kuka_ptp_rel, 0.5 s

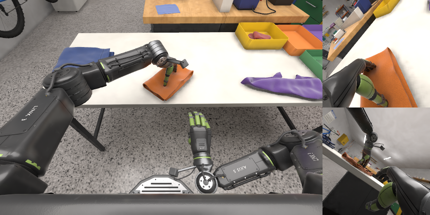R joints 46 39 -121 125 -62 -107 107, 363 -125 -8, 82 1 -57, 57 1 82, 80, tips 15 -1 125, 21 94 126, 4 94 125, -13 94 122, -27 92 108. L joints 77 9 -84 65 55 -56 37, 618 -46 27, 1 0 -100, -90 45 -1, 96, tips 15 10 124, 21 -104 125, 4 -105 125, -13 -105 122, -28 -103 103. Torso joints 349. Base. Head 0 55. Camera 94 -1 507, 57 0 -82, 0 -100 0

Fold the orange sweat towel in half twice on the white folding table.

R: GRIP(79.1)
L: PTP_REL {A1 -0.10, A2 -4.35, A3 -0.76, A4 0.31, A5 -8.38, A6 -7.56, A7 16.89}
L: SET_thumb({thumb_x -0.4, thumb_y 1.0, thumb_z -0.6})
L: SET_index({index_x -0.5, index_y 5.7, index_z 1.0})
